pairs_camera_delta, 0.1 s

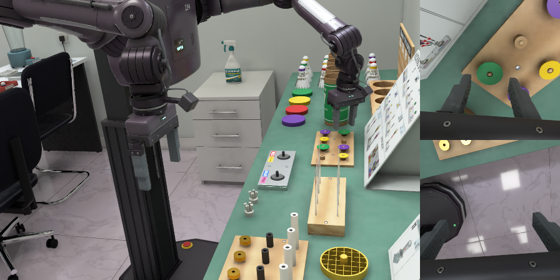R -96 56 891, 11 92 39, -40 40 -83, 110. L 434 -53 1484, 6 87 49, -94 22 -28, 49. Camera 618, -11 -92 -38

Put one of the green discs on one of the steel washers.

R: position x=+0 y=+0 z=+0 | L: position x=+2 y=+4 z=+1 rotation rx=+0.0 ry=+0.0 rz=-0.2
